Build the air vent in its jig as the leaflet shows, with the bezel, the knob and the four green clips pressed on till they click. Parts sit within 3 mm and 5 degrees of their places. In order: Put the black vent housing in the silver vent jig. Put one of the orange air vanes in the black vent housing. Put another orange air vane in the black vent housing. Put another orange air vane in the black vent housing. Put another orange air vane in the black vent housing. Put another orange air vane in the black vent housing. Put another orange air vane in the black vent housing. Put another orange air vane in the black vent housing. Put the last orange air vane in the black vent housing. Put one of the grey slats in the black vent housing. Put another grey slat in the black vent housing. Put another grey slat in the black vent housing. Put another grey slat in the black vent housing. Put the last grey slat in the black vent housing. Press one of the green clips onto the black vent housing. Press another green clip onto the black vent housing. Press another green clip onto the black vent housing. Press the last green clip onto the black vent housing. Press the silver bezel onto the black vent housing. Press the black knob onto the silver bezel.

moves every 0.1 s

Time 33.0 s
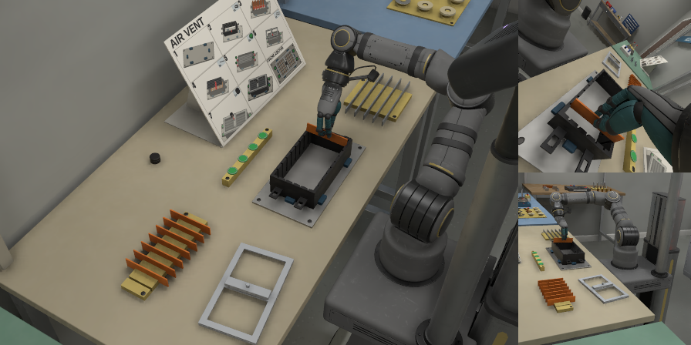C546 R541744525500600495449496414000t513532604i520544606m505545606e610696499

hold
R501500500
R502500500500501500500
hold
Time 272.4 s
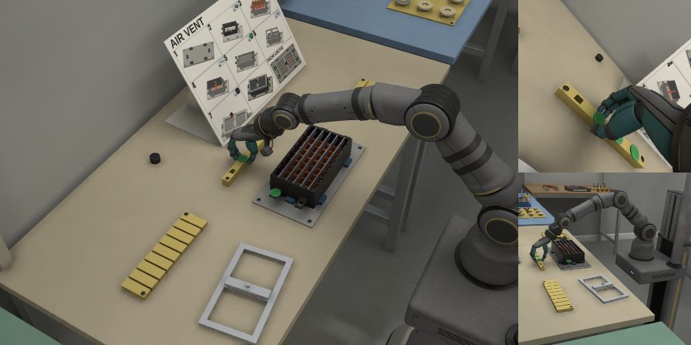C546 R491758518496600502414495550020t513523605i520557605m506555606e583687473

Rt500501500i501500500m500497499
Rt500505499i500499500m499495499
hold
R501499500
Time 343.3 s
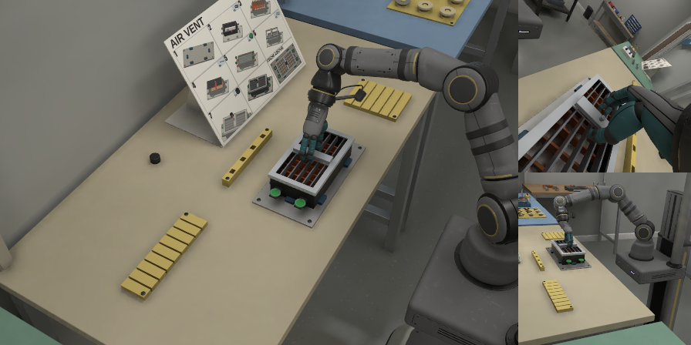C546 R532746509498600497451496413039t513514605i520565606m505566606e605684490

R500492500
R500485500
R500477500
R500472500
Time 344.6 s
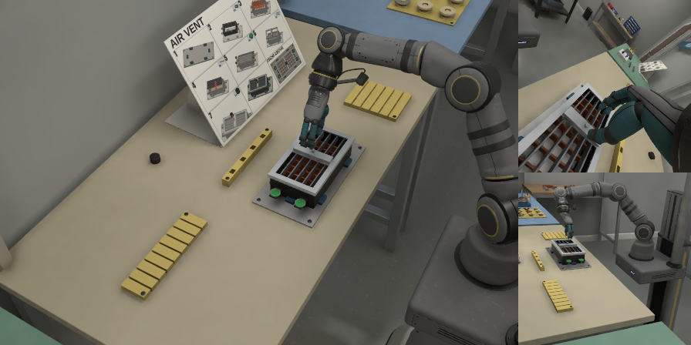C546 R532734509498600497451496413039t513514605i520565606m505566606e605683488

B517513500
B530521501
R497501500 B539527501
B545532501
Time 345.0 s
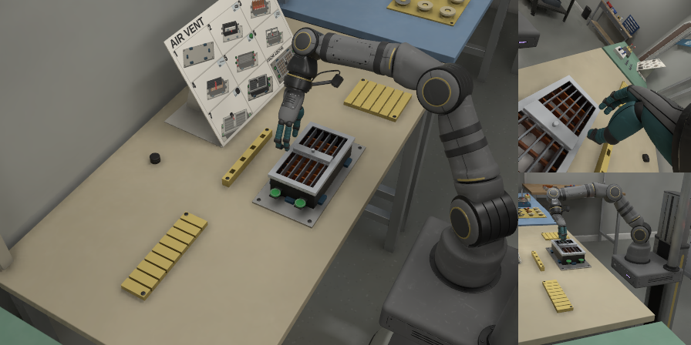C546 R515734508498600497451496413039t513514605i520565606m505566606e591683487

B547534500
B547533500
B542530501
B534524501
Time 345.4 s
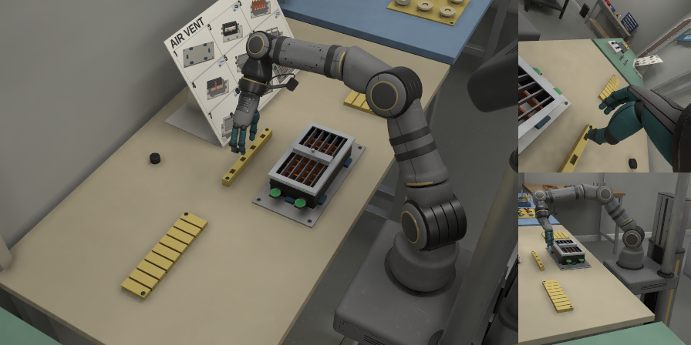C546 R491734505498600497451496413039t513514605i520565606m505566606e567683485

B523517500
B511508500
hold
hold
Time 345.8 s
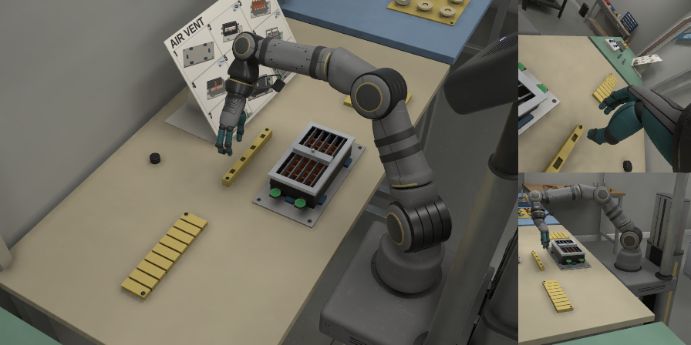C546 R486734504498600497451496413039t513514605i520565606m505566606e559683484

hold
hold
R497500501500503500500t500497500i500503500m500503500
R494500503500506500500i500504500
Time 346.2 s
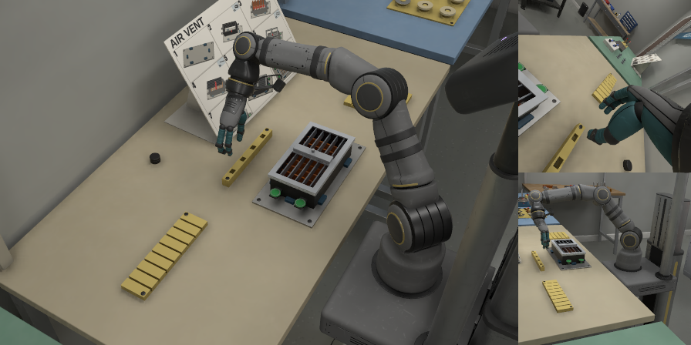C546 R486734505498600497451496413040t513513605i520565606m505566606e559683484

R488500505500511500500t500497500
R482500506500516501500
R478500507500520501500
R475500508500522501500
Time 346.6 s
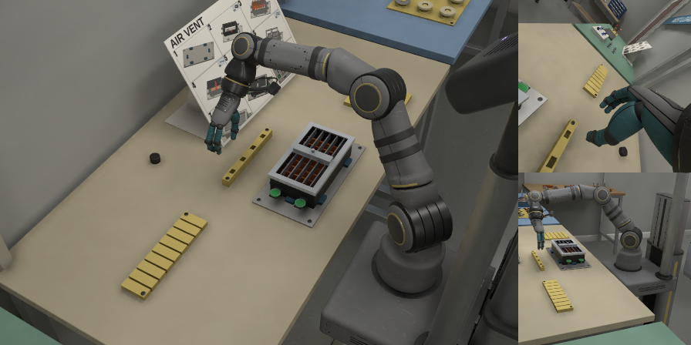C546 R481734506497600497439496421045t513510605i520569606m505568606e559683484

R474500509500524501500
R473500509500524501500
R473500509500525502500
R473500510500525502500
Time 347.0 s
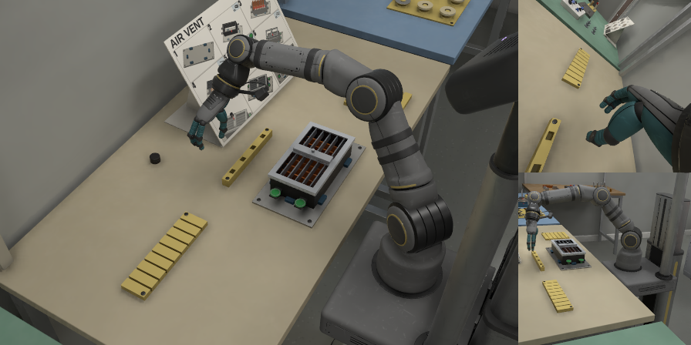C546 R472735509496600498418495443045t513510605i520569606m505568606e557683482

R473500509500525502500
R473500509500525501500
R473500509500525501500
R473500509500525502500
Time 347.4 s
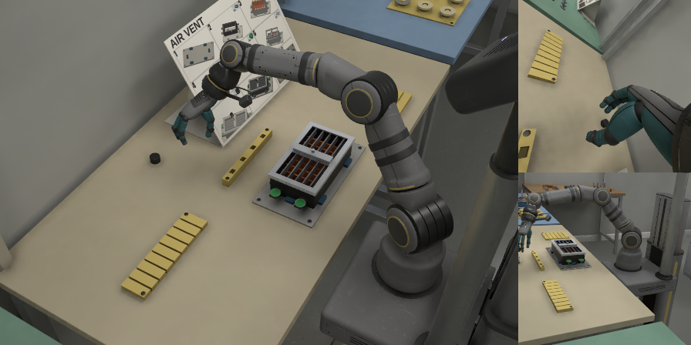C546 R463735513495600499406495467045t513510605i520569606m505568606e554683481

R473500509500524502500
R473500509500524502500
R473500509500524501500
R473501509500525501500
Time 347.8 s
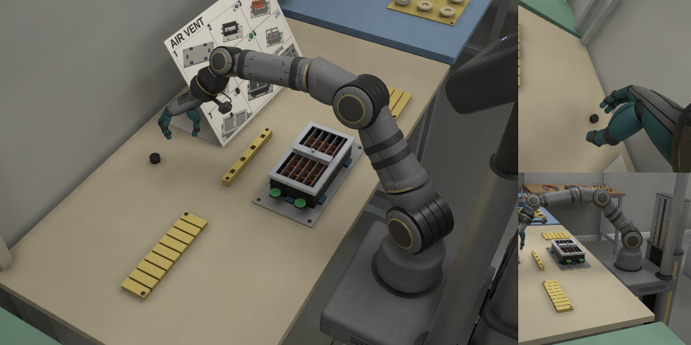C546 R455735515493600500400493493045t513510605i520569606m505568606e550683478

R473501509500525501500
R473501509500525501500
R473500509500525501500
R473500509500525501500
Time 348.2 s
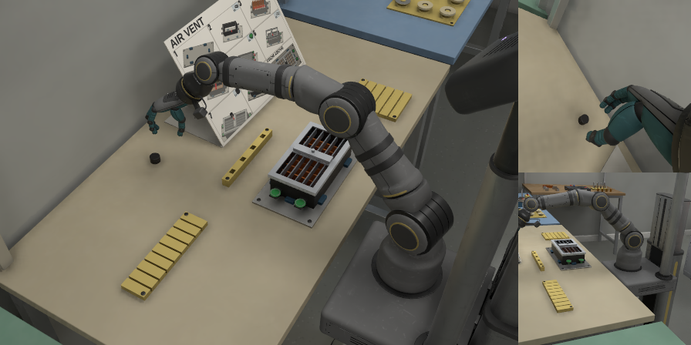C546 R447735518493600501402493517045t513510605i520569606m505568606e543686475

R472501509500525502500
R473504509501524502500
R477519507501520501500
R482534505501516501500
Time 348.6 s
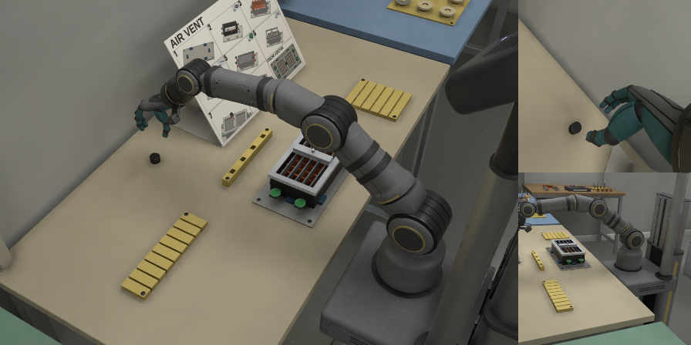C546 R438739521493600503411492544045t513510605i520569606m505568606e535691472

R489544503
R495543502
R498535501
R500525501
